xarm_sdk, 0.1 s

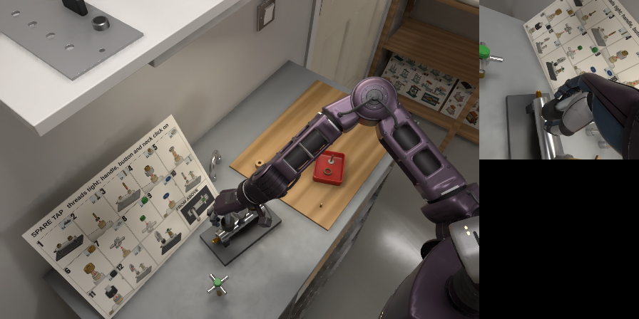R 515 26 100, 0 -1 -100, 83 56 -1, 42, tips 12 12 104, 20 67 105, 5 67 105, -8 34 55, -18 32 49. Base. Camera 193 365 965, 39 -47 -79, -78 -63 -1
arm.set_servo_cartesian([514.9, 26.3, 99.7, -179.6, 0.3, 124.0])
arm.set_gripper_position(444)
arm.move_thumb(12.3, 12.0, 104.4)
arm.move_index(19.7, 66.6, 104.9)
arm.move_middle(4.8, 66.8, 105.2)
arm.move_ring(-8.3, 33.7, 54.9)
arm.move_little(-17.7, 32.2, 48.8)
base.move(0.0, 0.0, 0.0)

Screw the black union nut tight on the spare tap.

arm.set_servo_cartesian([516.0, 26.9, 99.3, -179.6, 0.3, 141.5])
arm.set_gripper_position(445)
arm.move_thumb(11.8, 11.3, 104.3)
arm.move_index(19.7, 66.4, 104.9)
arm.move_middle(4.9, 66.7, 105.2)
arm.move_ring(-8.4, 34.2, 55.1)
arm.move_little(-17.5, 31.9, 49.2)
